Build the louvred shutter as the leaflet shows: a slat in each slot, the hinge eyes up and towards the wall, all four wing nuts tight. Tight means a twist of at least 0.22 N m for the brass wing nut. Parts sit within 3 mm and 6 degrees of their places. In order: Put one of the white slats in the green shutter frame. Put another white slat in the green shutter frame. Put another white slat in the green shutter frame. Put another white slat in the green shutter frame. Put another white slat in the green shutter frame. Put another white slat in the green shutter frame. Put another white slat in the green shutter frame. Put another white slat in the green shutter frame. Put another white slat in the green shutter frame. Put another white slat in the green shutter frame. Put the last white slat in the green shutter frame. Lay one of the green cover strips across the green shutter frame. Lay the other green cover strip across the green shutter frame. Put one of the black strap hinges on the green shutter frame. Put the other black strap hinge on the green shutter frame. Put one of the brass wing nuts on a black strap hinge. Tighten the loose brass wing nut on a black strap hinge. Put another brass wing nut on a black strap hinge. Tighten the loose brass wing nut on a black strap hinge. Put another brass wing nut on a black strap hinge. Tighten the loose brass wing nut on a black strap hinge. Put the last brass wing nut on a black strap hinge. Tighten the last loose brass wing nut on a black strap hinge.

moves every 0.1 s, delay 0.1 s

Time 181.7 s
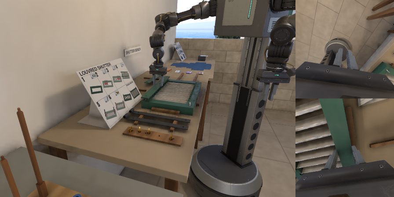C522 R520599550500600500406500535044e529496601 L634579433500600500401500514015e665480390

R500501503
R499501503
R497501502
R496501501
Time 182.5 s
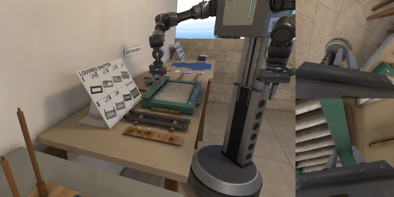C522 R520599551500600500406500535044e529496601 L634579433500600500401500514015e665480390

R503501498
R504501500500500500500
R504501501
hold
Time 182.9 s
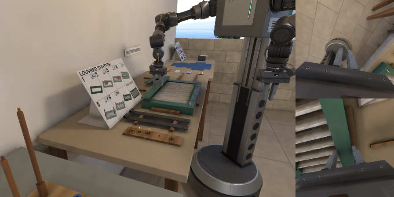C522 R520599550500600500406500535044e529496600 L634579433500600500401500514015e665480390

hold
R501501501
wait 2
R500501501
R499501501
R499501502
R499501503
R499501503
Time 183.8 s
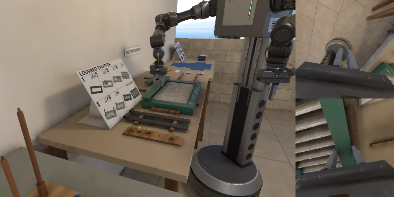C522 R521599550500600500406500535044e529496601 L634579433500600500401500514015e665480390

R498501503
hold
R497501501
R497501500
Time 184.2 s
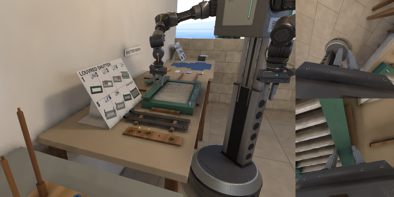C522 R520599551500600500406500535044e529496602 L634579433500600500401500514015e665480390

R497501498
R498501497
R499500496
R501501497
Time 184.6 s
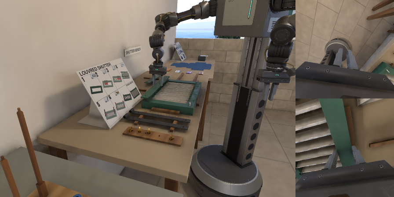C522 R519599551500600500406500535044e529496601 L634579433500600500401500514015e665480390

R503501498
R504501499
R504501501
R503501503
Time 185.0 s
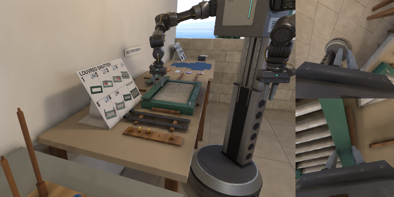C522 R520599550500600500406500535044e529496600 L634579433500600500401500514015e665480390

R502501505
R500501505
R498501504
R496501502
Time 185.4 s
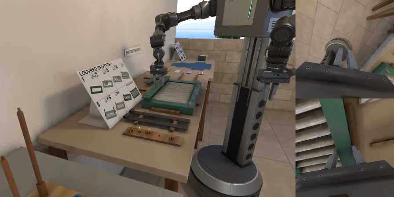C522 R521599551500600500406500535044e529496602 L634579433500600500401500514015e665480390

R495500501
R495501499
R496501497
R498501495
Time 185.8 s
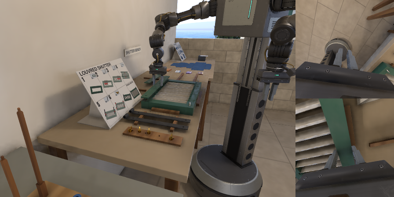C522 R519599552500600500406500535044e529496602 L634579433500600500401500514015e665480390

R500501495
R503501495
R505501497
R506501499
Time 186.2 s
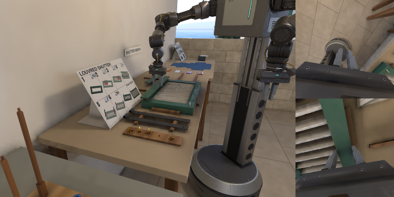C522 R519599550500600500406500535044e529496600 L634579433500600500401500514015e665480390

R506501502
R504501505
R502501506
R501501505
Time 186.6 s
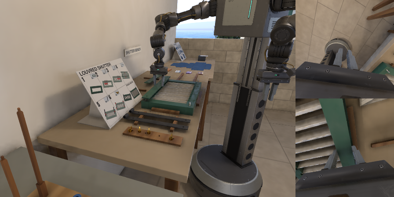C522 R521599550500600500406500535044e529497601 L634579433500600500401500514015e665480390

hold
hold
hold
R500497500
R500494501
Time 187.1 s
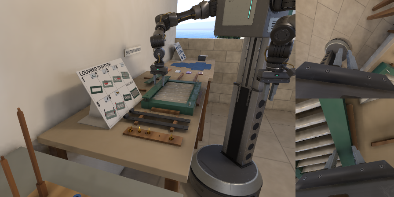C522 R522599551500600500406500535044e529497602 L634579433500600500401500514015e665480390

R499493500
hold
hold
hold
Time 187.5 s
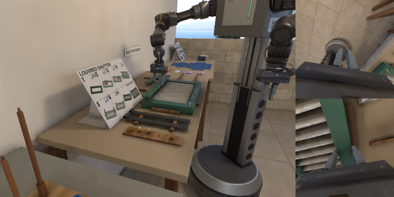C522 R521597552500600500406500535044e529495602 L634579433500600500401500514015e665480390

R497501499
R494502498
R495502498
R498500499500500501500
hold
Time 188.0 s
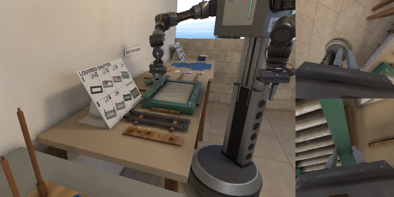C522 R520598551500600500406500535044e529496601 L634579433500600500401500514015e665480390

R501499500
hold
hold
hold
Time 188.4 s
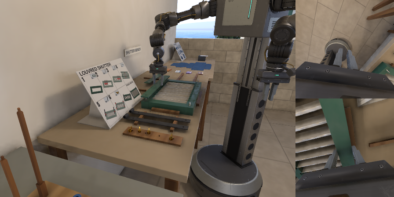C522 R520598551499600500406499535044e529496601 L634579433500600500401500514015e665480390

R500501500
R501503500
R501505501
R501506501
R500506501
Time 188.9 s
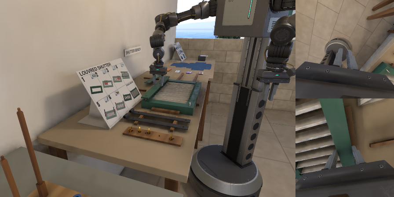C522 R520599551500600500406500535044e529497601 L634579433500600500401500514015e665480390

R500500500
hold
hold
hold
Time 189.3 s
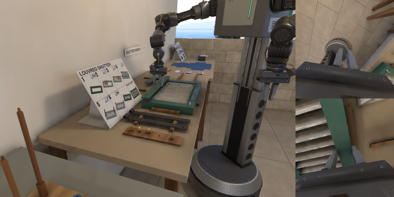C522 R520599551500600500406500535044e529497601 L634579433500600500401500514015e665480390

hold
hold
hold
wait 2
R501501500
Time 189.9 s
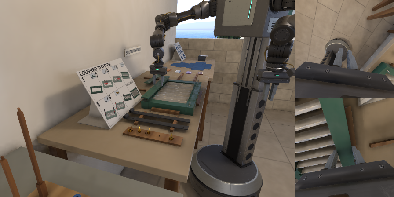C522 R520599551500600500406500535044e529497601 L634579433500600500401500514015e665480390

R502501500
R502501501
R501501503
R500501503500500499500
R498501503
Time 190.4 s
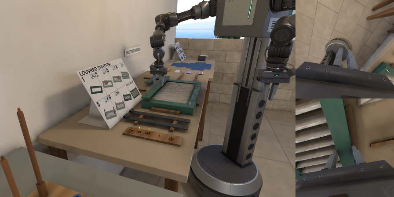C522 R521599551499600500406499535044e529497601 L634579433500600500401500514015e665480390

R497501502
R497501500
R498501498
R499501497
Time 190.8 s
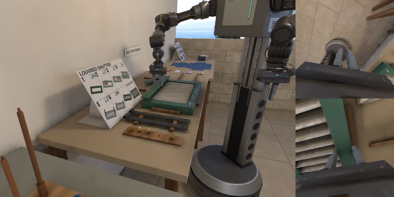C522 R520599551500600500406500535044e529497602 L634579433500600500401500514015e665480390

R500501497
R502501497
R504501498
R504501500
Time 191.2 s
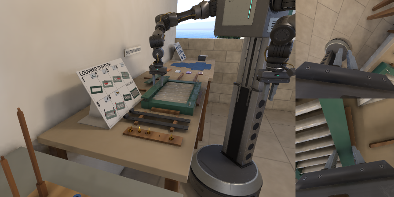C522 R520599551500600500406500535044e529497601 L634579433500600500401500514015e665480390

R503501503
R501501505
hold
hold
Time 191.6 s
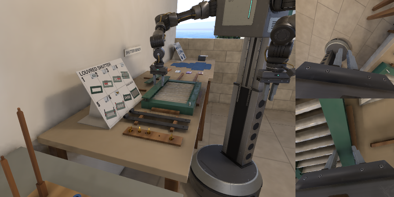C522 R521599551500600500406500535044e529497602 L634579433500600500401500514015e665480390

hold
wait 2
R499501500
R498501500
R498501501
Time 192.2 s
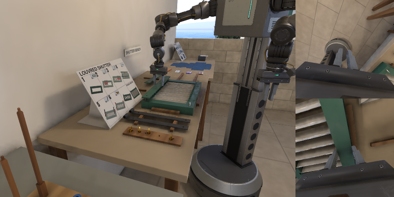C522 R521599551500600500406500535044e529497602 L634579433500600500401500514015e665480390

R497501501
R497501501
R497501500
R497501499
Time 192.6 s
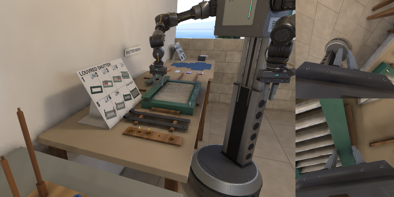C522 R520599552500600500406500535044e529497602 L634579433500600500401500514015e665480390

R498501498
R499501497
R501501496
R502501497
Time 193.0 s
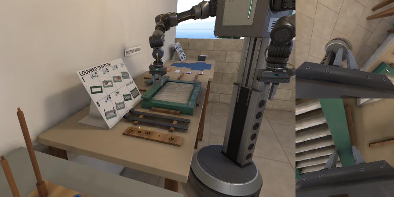C522 R520599551500600500406500535044e529497601 L634579433500600500401500514015e665480390

R504501499
R504501501
R503501502
R502501504
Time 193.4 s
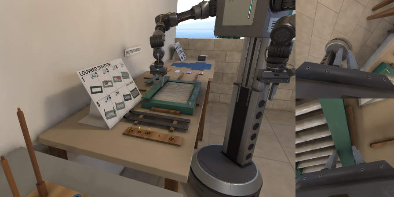C522 R521599550500600500406500535044e529497601 L634579433500600500401500514015e665480390

R500501504
R498501504
R497501503
R496501502
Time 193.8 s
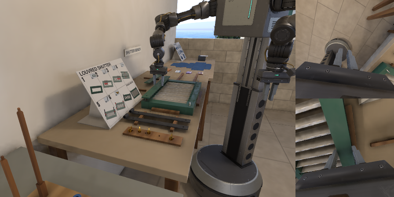C522 R521599552500600500406500535044e529497602 L634579433500600500401500514015e665480390

R495501500
R495501498
R497501496
R500501495
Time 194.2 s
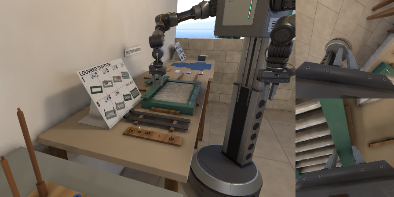C522 R519599551500600500406500535044e529497602 L634579433500600500401500514015e665480390

R503501495
R505501496
R505501499
R505501501
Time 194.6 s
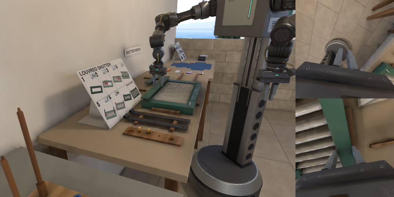C522 R520599550500600500406500535044e529497600 L634579433500600500401500514015e665480390

R504501504
R503501506
R500501506
R497501505
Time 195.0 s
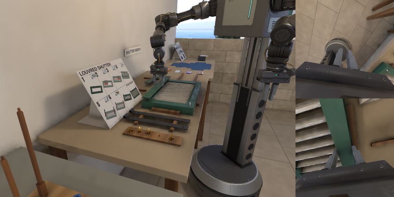C522 R521599551500600500406500535044e529497602 L634579433500600500401500514015e665480390

R496501505
hold
hold
hold
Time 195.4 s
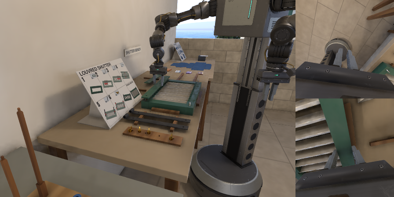C522 R520599553500600500406500535044e529497603 L634579433500600500401500514015e665480390

hold
hold
R500501500
R500504500
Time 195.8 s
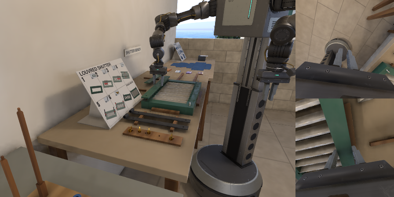C522 R520599553500600500406500535044e529497603 L634579433500600500401500514015e665480390

R501506501
R501506501
R501506501
R501506502
